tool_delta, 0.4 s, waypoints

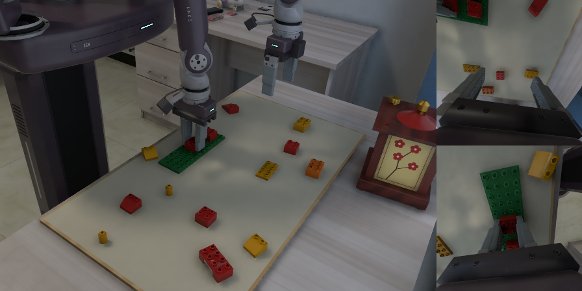R -33 547 805, -1 100 0, -82 -1 57, 31. L 170 414 885, 0 100 0, 58 0 81, 94. Base. Camera 583, 3 57 82, 100 -5 0

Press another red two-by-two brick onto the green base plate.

R501496502500500500470 L500500500 B500500500
